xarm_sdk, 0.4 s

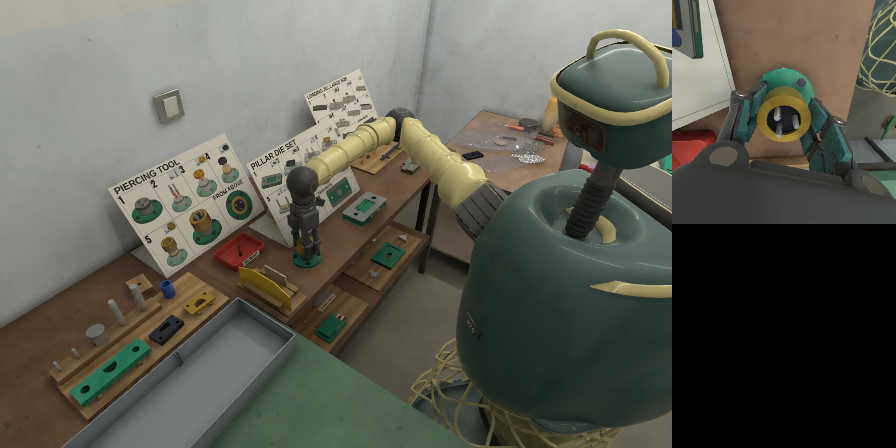R 497 -451 56, 0 0 -100, -38 93 0, 54. Base. Camera 605 436 866, -17 -76 -63, -98 22 0
arm.set_servo_cartesian([496.8, -451.0, 55.9, 179.8, -0.1, -157.9])
arm.set_gripper_position(408)
base.move(0.0, 0.0, 0.0)

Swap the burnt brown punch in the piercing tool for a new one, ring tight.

arm.set_servo_cartesian([496.1, -450.5, 54.5, 179.8, -0.1, -170.7])
arm.set_gripper_position(333)
